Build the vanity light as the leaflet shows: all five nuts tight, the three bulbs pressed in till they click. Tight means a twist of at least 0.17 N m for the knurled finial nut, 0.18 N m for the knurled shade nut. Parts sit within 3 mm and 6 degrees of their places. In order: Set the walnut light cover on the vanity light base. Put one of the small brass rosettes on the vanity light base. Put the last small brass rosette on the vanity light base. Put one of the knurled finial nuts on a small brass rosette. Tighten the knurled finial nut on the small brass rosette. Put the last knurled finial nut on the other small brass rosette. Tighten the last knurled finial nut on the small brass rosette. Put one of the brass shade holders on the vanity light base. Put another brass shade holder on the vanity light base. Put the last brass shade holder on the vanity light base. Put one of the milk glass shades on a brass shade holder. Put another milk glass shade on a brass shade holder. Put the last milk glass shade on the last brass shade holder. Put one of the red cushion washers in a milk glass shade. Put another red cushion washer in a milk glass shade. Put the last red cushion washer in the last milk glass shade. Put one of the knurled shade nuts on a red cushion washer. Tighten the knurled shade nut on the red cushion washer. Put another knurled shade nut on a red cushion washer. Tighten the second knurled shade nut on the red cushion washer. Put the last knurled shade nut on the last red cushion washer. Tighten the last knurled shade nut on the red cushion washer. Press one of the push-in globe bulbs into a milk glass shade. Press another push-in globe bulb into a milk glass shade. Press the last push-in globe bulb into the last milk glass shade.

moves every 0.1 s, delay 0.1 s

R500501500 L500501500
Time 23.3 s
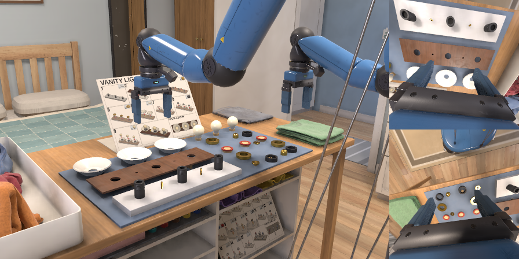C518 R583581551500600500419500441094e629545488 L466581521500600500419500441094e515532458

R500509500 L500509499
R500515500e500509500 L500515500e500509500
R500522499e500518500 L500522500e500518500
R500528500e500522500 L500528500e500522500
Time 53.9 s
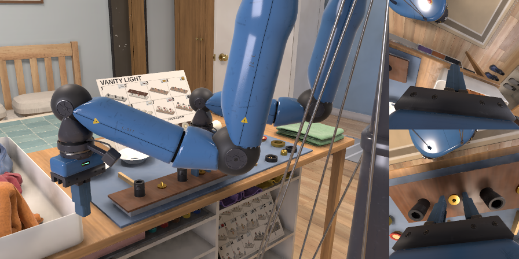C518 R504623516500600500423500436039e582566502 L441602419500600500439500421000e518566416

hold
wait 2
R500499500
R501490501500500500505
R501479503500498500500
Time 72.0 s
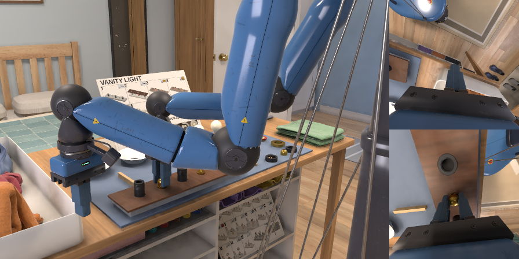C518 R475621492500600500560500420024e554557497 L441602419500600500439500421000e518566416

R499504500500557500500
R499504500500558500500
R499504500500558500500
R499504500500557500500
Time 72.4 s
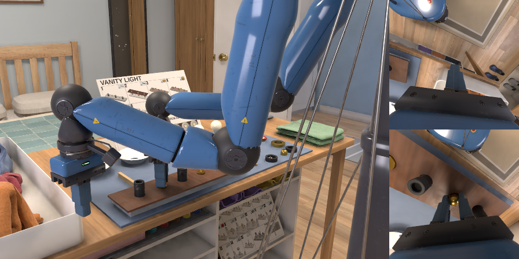C518 R475621492500600500476500403024e554557497 L441602419500600500439500421000e518566416

R499504500500557500500
R499504500501558500500
R499504501501558500500
R500505501500557501500
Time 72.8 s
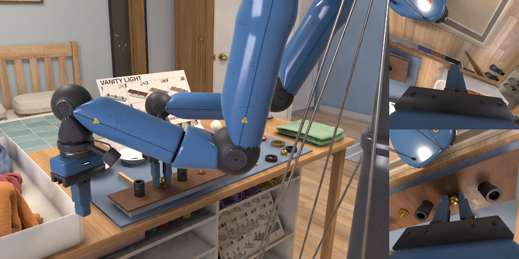C518 R475621492501600500409501458024e554557497 L441602419500600500439500421000e518566416

R500505501500557501500
R500505501500557500500
R500505500500557500500
R500505500500556500500
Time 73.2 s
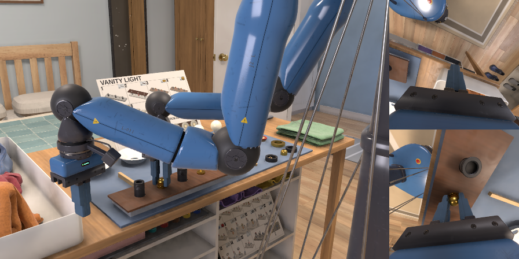C518 R475621492500600499410500543024e554557498 L441602419500600500439500421000e517566416

R500505500500552500500
R500505500500544500500
R500505500500531500500
R500505500500519500515
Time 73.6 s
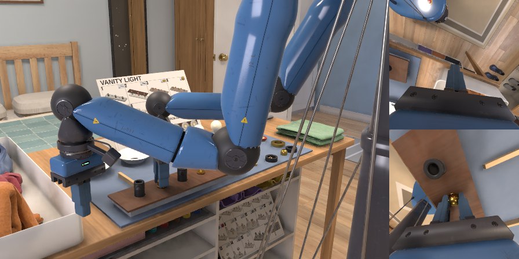C518 R475621492500600499461500592024e554557498 L441602419500600500439500421000e517566416

R500505500500509500507
hold
hold
hold
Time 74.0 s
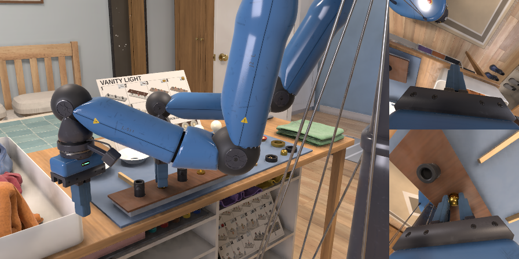C518 R475621492500600500473500596029e554557498 L441602419500600500439500421000e517566416

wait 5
R501506500
hold
hold
R500506500
hold
R500506500500496500500
R500506500500476500500
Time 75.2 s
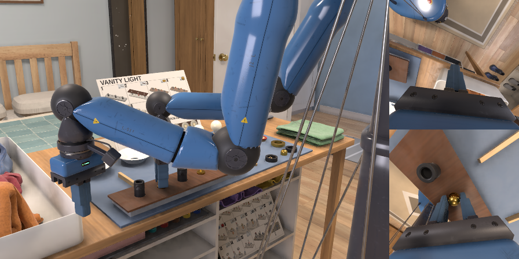C518 R475621492500600500472500596031e554557498 L441602419500600500439500421000e518566416

R500505500500454500500
R500505500500444500500
R500506500500443500500
R501506500500443500500
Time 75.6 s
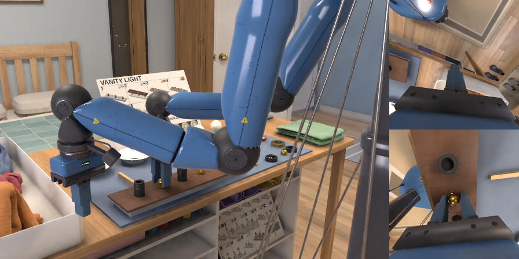C518 R475621492500600500424500564031e554557498 L441602419500600500439500421000e518566416

R500506500500442500500
R500506500500442500500
R500505500500443500500
R501505500500443500500
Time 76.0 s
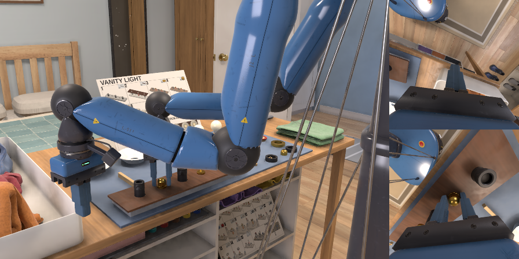C518 R475621492500600500402500481031e554557497 L441602419500600500439500421000e517566416

R501506500500443500500
R500506500500443500500
R500506500500443500500
R500506500500443500500
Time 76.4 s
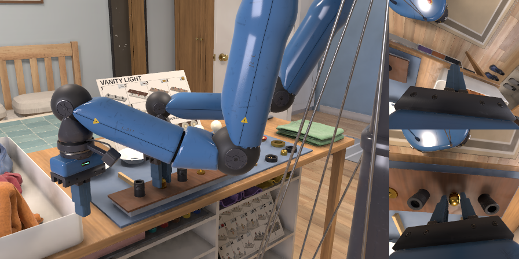C518 R475621492500600500452500412031e554557497 L441602419500600500439500421000e517566416

R500506500500442500500
R500505500500443500500
R500505500500443500500
R500506500500443500500
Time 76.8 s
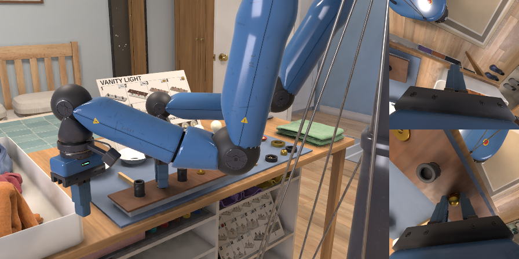C518 R475621492500600500538500407031e554557497 L441602419500600500439500421000e517566416

R500506500500443500500
R500506500500443500500
R500506500500442500500
R500505500500442500500
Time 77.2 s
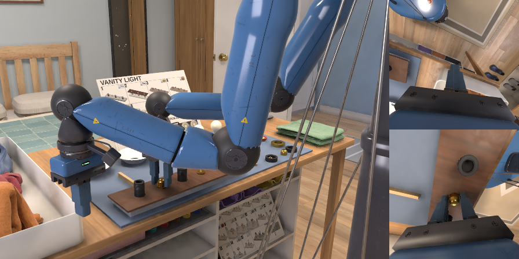C518 R475621492500600500595500470031e554557497 L441602419500600500439500421000e517566416

R500505500500443500500
R500506500500443501500
R501506500500443501500
R501506500500443500500
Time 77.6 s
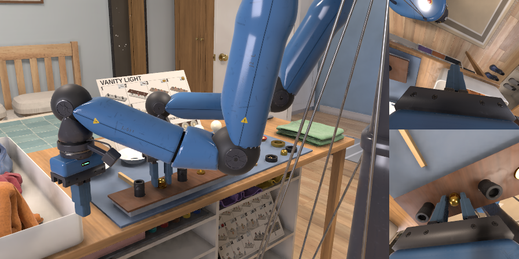C518 R475621492500600500583500556031e554557497 L441602419500600500439500421000e517566416

R500506500500446500469
R500505500500467500500
R500505500500489500500
R500506500
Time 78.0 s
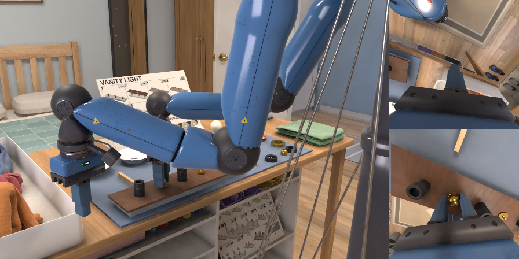C518 R475621492500600500526500597031e554557498 L441602419500600500439500421000e517566416

hold
hold
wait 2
R500506500500525500500
R500506500500550500500
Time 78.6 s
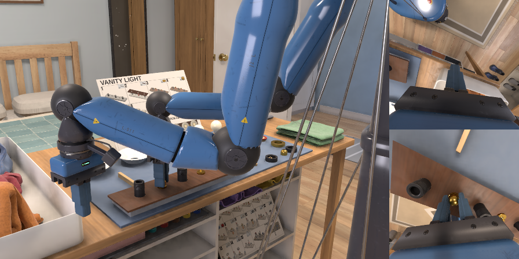C518 R475621492500600500524500597024e554557498 L441602419500600500439500421000e518566416

R500506500500557500500
R500506500500557500500
R500506500500557500500
R500506500500557500500
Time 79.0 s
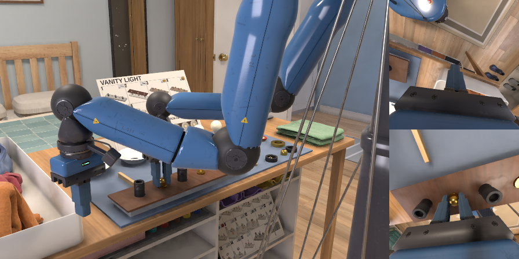C518 R475621492500600500587500549024e555557497 L441602419500600500439500421000e518566416

R500506500500557500500
R500506500500557500500
R500506500500557500500
R500506500500557500500
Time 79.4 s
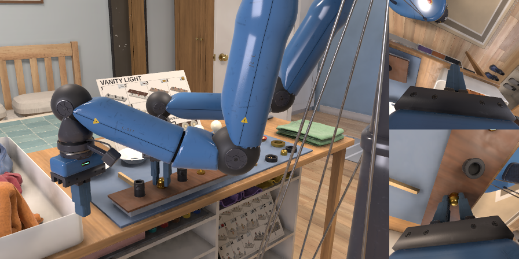C518 R475621492500600500593500463024e554557497 L441602419500600500439500421000e517566416

R500506500500558500500
R500506500500558500500
R500506500500557500500
R500506500500557500500
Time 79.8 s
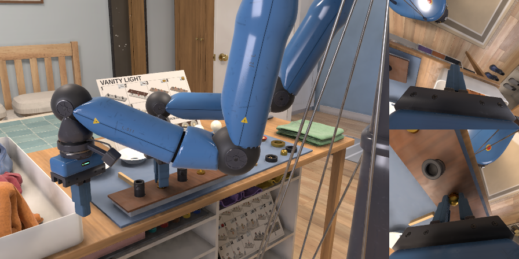C518 R475621492500600500530500405024e554557497 L441602419500600500439500421000e517566416

R500506500500557500500
R500506500500558500500
R500506500500558500500
R500506500500557500500
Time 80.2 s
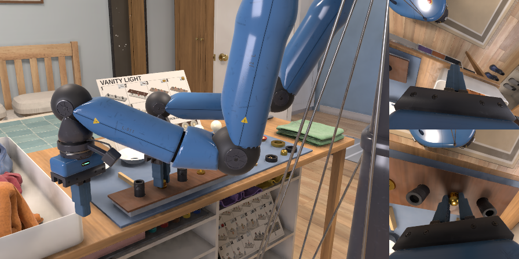C518 R475621492500600500445500416024e554557497 L441602419500600500439500421000e517566416

R500506500500557500500
R500506500500557500500
R500506500500557500500
R500506500500557500500
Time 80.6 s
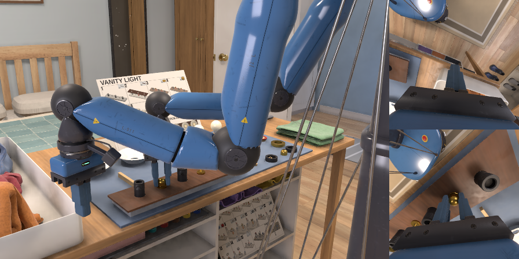C518 R475621492500600500401500489024e554557497 L441602419500600500439500421000e518566416

R500506500500557500500
R500506500500557500500
R500506500500552500500
R500506500500544500500
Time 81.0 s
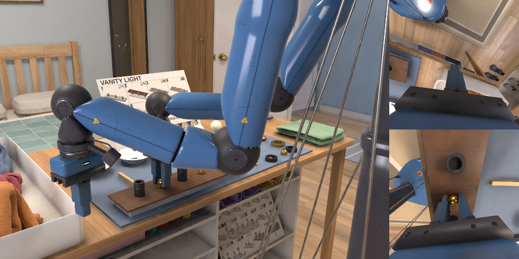C518 R475621492500600500428500570024e554557498 L441602419500600500439500421000e518566416

R500506500500531500500
R500506500500518500514
R500506500500509500507
hold
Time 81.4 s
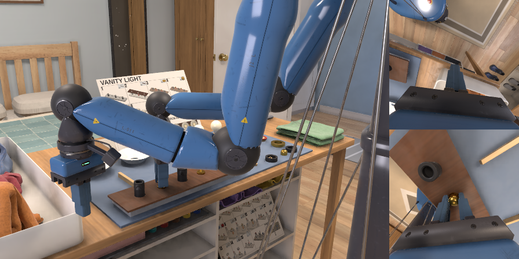C518 R475621492500600500470500595024e554557498 L441602419500600500439500421000e518566416

hold
hold
hold
hold
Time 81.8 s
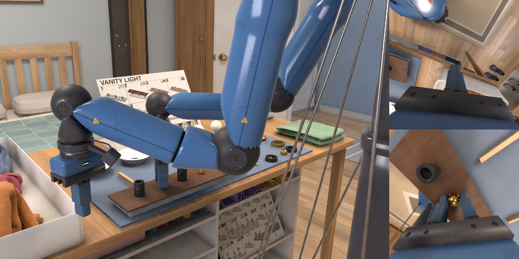C518 R475621492500600500473500596031e554557498 L441602419500600500439500421000e517566416

hold
R500506500500475500500
R500506500500451500500
R500506500500444500500
R501506500500443500500
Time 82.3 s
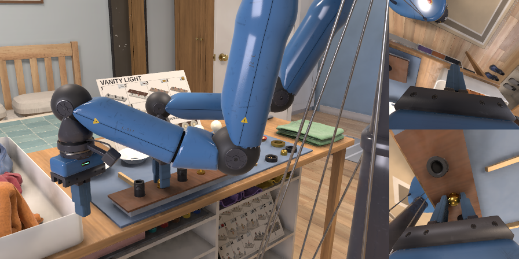C518 R475621492500600500440500580031e554557498 L441602419500600500439500421000e517566416

R501505500500442500500
R500505500500442500500
R500506500500443500500
R500506500500443500500
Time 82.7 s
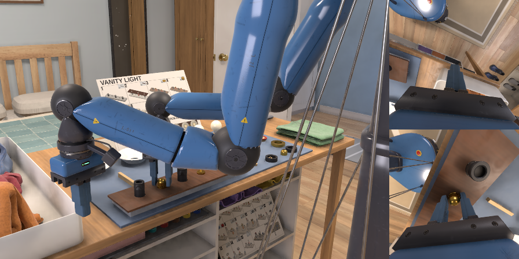C518 R475621492500600500400500503031e554557497 L441602419500600500439500421000e517566416

R500506500500443500500
R500506500500443500500
R500506500500443500500
R500506500500442500500
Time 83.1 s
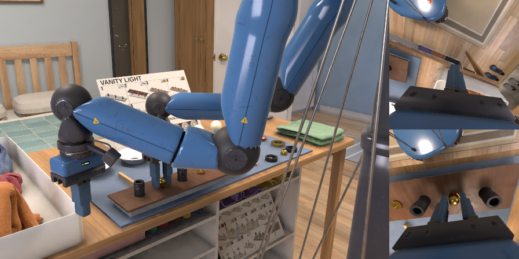C518 R475621492500600500434500425031e554557497 L441602419500600500439500421000e517566416

R500505500500442500500
R501505500500443500500
R501506500500443500500
R500506500500443500500
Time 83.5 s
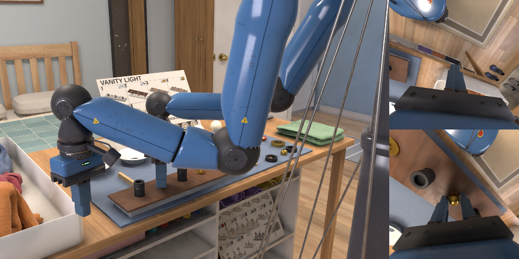C518 R475621492500600500516500401031e554557497 L441602419500600500439500421000e517566416

R500506500500443500500
R500506500500443500500
R500506500500443500500
R500505500500442500500
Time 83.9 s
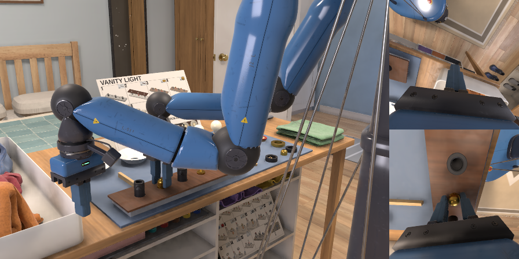C518 R475621492500600500587500450031e554557498 L441602419500600500439500421000e517566416

R500505500500442500500
R500506500500443500500
R500506500500443500500
R500506500500443501500
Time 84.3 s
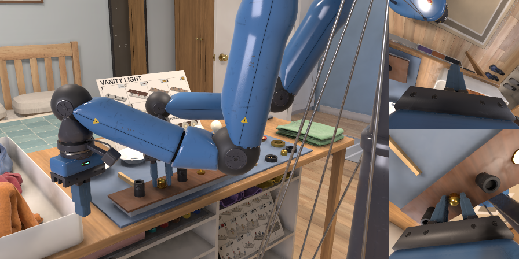C518 R475621492500600500593500536031e554557497 L441602419500600500439500421000e517566416

R500506500500443501500
R501506500500446500469
R500505500500467500500
R500505500500489500500
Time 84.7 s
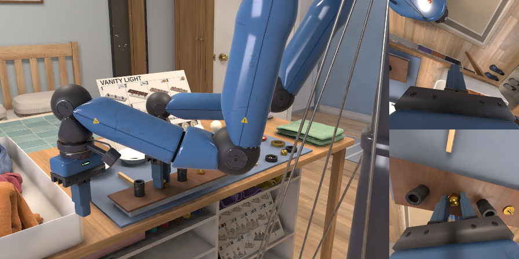C518 R475621492500600500533500594031e554557498 L441602419500600500439500421000e517566416

hold
hold
hold
hold
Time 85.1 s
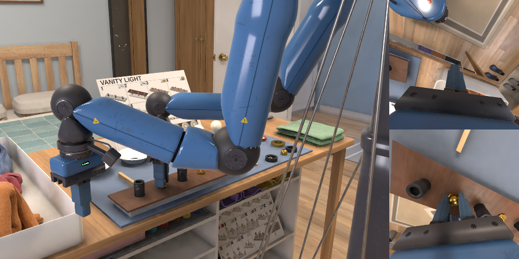C518 R475621492500600500524500597024e554557498 L441602419500600500439500421000e518566416

hold
R500506500500525500500
R500506500500550500500
R500506500500557500500
R500506500500557500500
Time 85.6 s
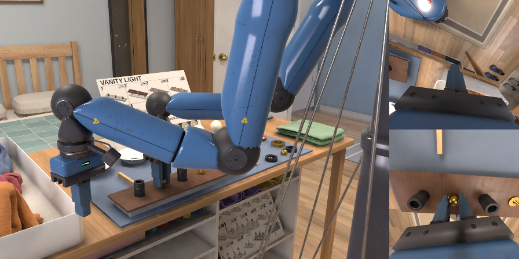C518 R475621492500600500567500574024e554557498 L441602419500600500439500421000e518566416

R500506500500557500500
R500506500500557500500
R500506500500557500500
R500506500500557500500
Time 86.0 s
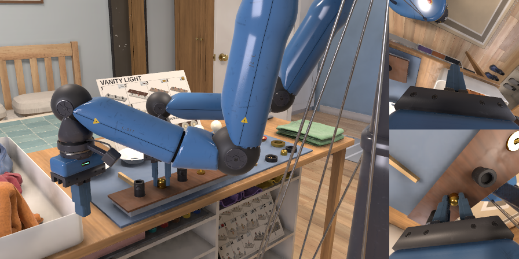C518 R475621492500600500600500496024e554557497 L441602419500600500439500421000e517566416

R500506500500558500500
R500506500500558500500
R500506500500557500500
R500506500500557500500
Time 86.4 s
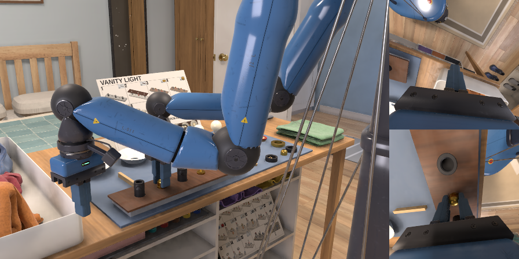C518 R475621492500600500560500420024e554557497 L441602419500600500439500421000e517566416

R500506500500558500500
R500506500500557500500
R500506500500557500500
R500506500500557500500
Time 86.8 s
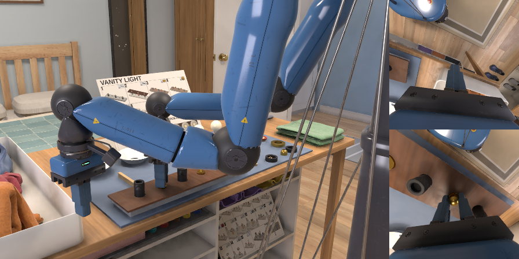C518 R475621492500600500476500403024e554557497 L441602419500600500439500421000e517566416

R500506500500557500500
R500506500500558500500
R500506500500558500500
R500506500500557500500
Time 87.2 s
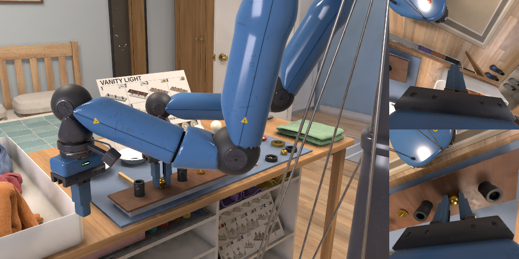C518 R475621492500600500409500458024e554557497 L441602419500600500439500421000e517566416

R500506500500557500500
R500506500500557500500
R500506500500558500500
R500506500500557500500
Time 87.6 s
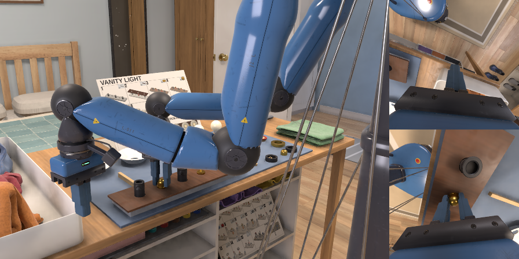C518 R475621492500600500410500543024e554557497 L441602419500600500439500421000e517566416

R500506500500551500500
R500506500500543500500
R500506500500531500500
R500506500500519500515
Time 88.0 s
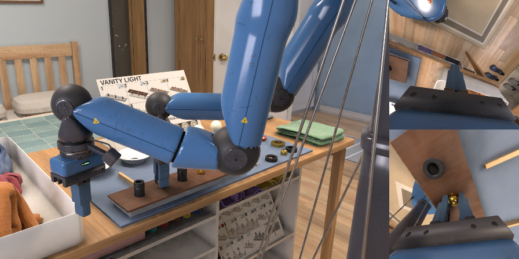C518 R475621492500600500461500592024e554557497 L441602419500600500439500421000e518566416

R500506500500509500507
hold
hold
hold
